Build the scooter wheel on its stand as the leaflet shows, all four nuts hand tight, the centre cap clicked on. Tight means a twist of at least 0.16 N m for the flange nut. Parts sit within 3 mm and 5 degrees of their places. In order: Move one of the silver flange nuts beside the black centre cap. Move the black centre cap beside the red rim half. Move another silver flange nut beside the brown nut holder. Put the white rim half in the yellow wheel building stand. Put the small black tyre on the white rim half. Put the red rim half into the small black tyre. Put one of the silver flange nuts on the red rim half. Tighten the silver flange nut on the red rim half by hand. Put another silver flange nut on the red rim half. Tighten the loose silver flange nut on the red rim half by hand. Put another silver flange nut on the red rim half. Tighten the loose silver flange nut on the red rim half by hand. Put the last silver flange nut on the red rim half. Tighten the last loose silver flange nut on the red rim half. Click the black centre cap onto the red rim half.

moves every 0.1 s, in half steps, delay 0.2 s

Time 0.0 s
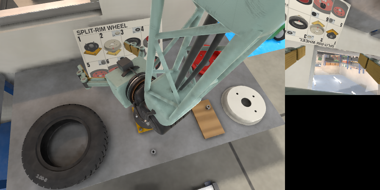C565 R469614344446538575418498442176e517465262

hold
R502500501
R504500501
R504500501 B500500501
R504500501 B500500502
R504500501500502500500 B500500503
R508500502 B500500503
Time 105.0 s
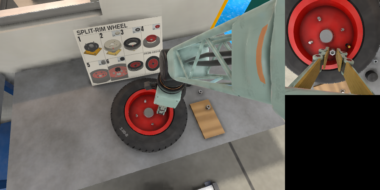C565 R526670314500600500517500598027e535495238

R500500500500420500500
R501500498500420500500
R500500500500420500500
R500500500500444500500
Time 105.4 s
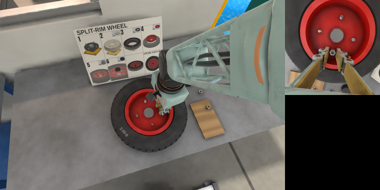C565 R526670314500600500457500590027e535495238

R500500500500478500500
hold
R500500500500502500483
hold
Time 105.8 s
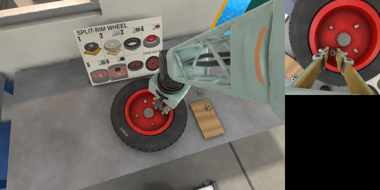C565 R526670314500600500424500566027e535495238

hold
hold
hold
hold
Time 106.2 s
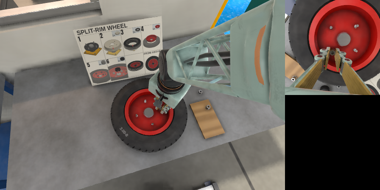C565 R526670315500600500425500566018e535495238

R501500498500534500500
R501500498500568500500
R501500498498580499500
R501500498500582500500
R501500498500582500500
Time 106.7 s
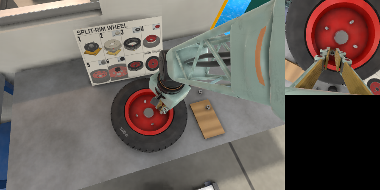C565 R526670314500600501444500583018e535495238

R501500498500582500500
R501500498498582501500
R501500498499582502500
R501500498500582500500
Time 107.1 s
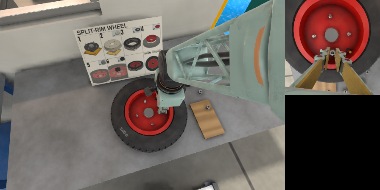C565 R526670314500600500502500600018e535495238

R501500498500580500500
R501500498498580499500
R501500498498580499500
R501500498500580500500
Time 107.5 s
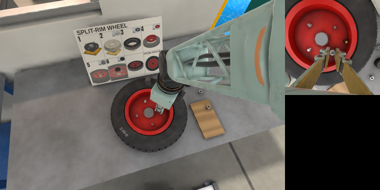C565 R526670314500600501560499580018e535495238

R501500498500582500500
R501500498500582500500
R500500500498580499500
R502500499499580502500
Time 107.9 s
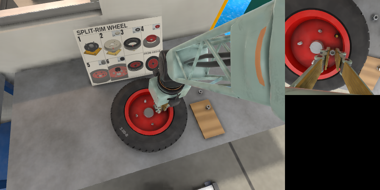C565 R526670314500600501596500529018e535495238

R502500499500580500500
R501500498500580500500
R500500500500580500500
R501500498500582500500
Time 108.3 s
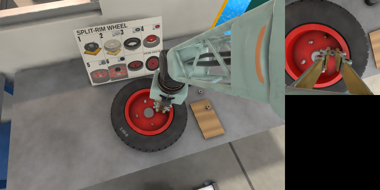C565 R526670314500600500595500469018e535495238

R502500499500582500500
R502500499500580500500
R502500499500580500500
R501500498500580500500
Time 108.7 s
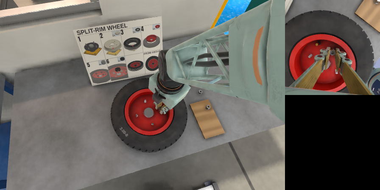C565 R526670314500600500559500419018e535495238

R502500499500580500500
R502500499500580500500
R502500499500580500500
R502500499500582500500
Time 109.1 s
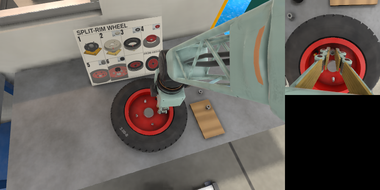C565 R526670314500600500501500400018e535495238

R502500499500580500500
R502500499500580500500
R501500498500580500500
R501500498500580500500
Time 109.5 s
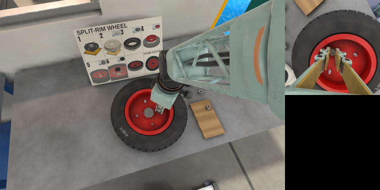C565 R526670315500600500443500418018e535495238

R502500499500570500515
R502500499500540500508
hold
hold
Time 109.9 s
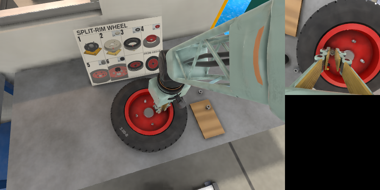C565 R526670315500600500407500463018e535495238

R500500500500490500500
R500500500500458500500
R500500500500430500500
R500500500498420499500
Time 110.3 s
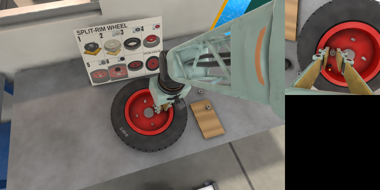C565 R526670314500600500406500466027e535495238

R500500500498420499500
R498500501500420500500
R500500500500420500500
R500500500500420500500
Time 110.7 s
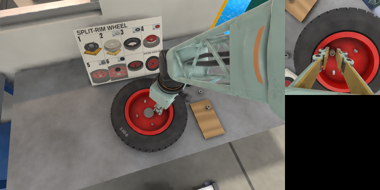C565 R526670314500600500440500420027e535495239

R500500500500418500500
R500500500500420500500
R500500500500420500500
R500500500500420500500
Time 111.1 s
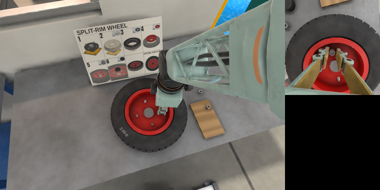C565 R526670314500600500498500400027e535495239

R500500500500420500500
R500500500500420500500
R500500500500420500500
R500500500500420500500
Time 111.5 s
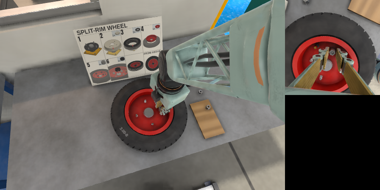C565 R526670314500600500556500417027e535495238

R500500500498420499500
R500500500498420499500
R500500500500420500500
R500500500500420500500
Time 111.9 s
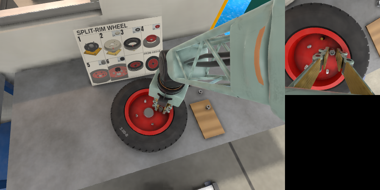C565 R526670314500600500594500465027e535495239

R500500500500420500500
R500500500500420500500
R500500500500420500500
R500500500500420500500
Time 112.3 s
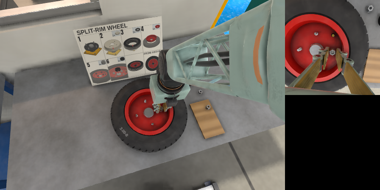C565 R526670314500600500597500526027e535495239

R500500500500420500500
R500500500500420500500
R500500500500420500500
R500500500500420500500
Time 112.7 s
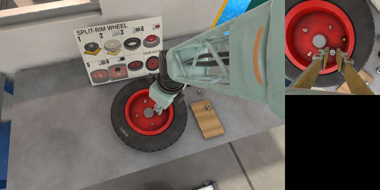C565 R526670314500600500563500577027e535495239

R500500500500420500500
R500500500500420500500
R500500500500420500500
R500500500500420500500
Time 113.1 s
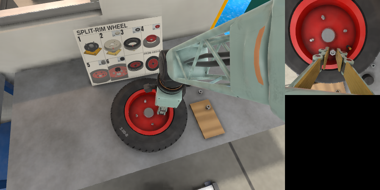C565 R526670314500600500506500600027e535495239

R500500500500420500500
R500500500500420500500
R500500500500436500500
R500500500500468500500
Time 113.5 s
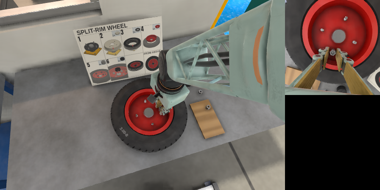C565 R526670314500600500447500585027e535495239

hold
hold
R500500500500502500483
hold
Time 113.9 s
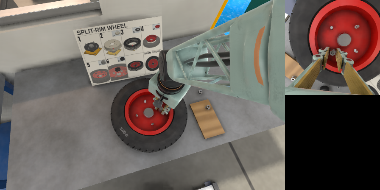C565 R526670314500600500424500565027e535495238

hold
hold
hold
hold
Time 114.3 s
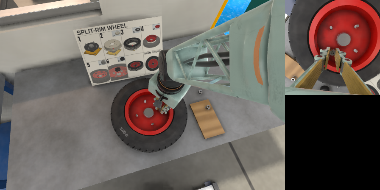C565 R526670314500600500425500566018e535495238

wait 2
R502500499500534500500
R502502499500570500500
R502502499498582499500
R501502498498580499500
R501502498500580500500
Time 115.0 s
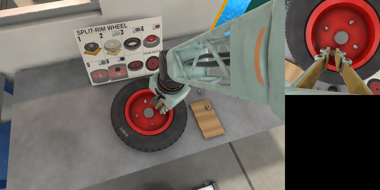C565 R526670314500600500444500583018e535495238

R502502499500582500500
R502502499500582500500
R502502499500582500500
R502502499500582500500
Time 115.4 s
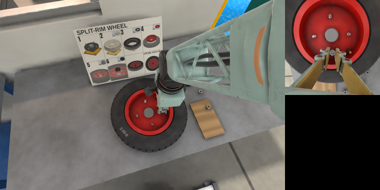C565 R526670314500600500502500600018e535495239

R502502499498582499500
R501502498498582499500
R501500498500582500500
R502500499500582500500
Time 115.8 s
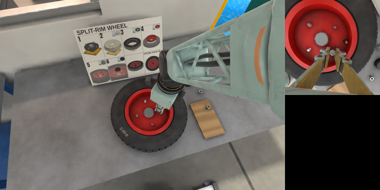C565 R526670315500600500560500580018e535495239

R502502499500582500500
R502502499498582499500
R501502498500582500500
R501500498500582500500
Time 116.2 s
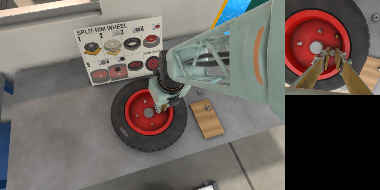C565 R526670315500600500595500530018e535495239

R501500498500582500500
R502502499498580501500
R501502498499580502500
R501500498500580500500
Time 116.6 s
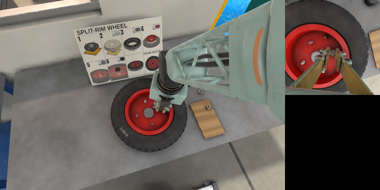C565 R526670315500600500595500469018e535495238

R501500498501580498500
R501500498498582499500
R501500498499580502500
R501500498499580502500
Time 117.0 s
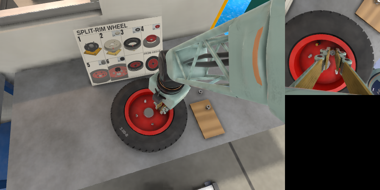C565 R526670314501600501559500420018e535495238

R501500498500582500500
R501500498498582499500
R501500498500580500500
R501502498500580500500
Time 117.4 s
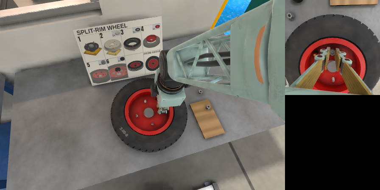C565 R526670314500600500501500400018e535495239

R501502498500580500500
R501500498500580500500
R501500498500580500500
R501500498500582500500
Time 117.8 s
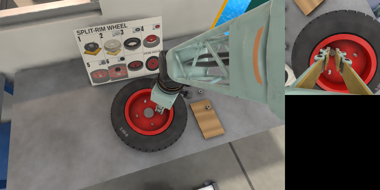C565 R526670314500600500443500418018e535495239

R501500498500570500515
R501500498499538502508
R501500498500512500500
hold
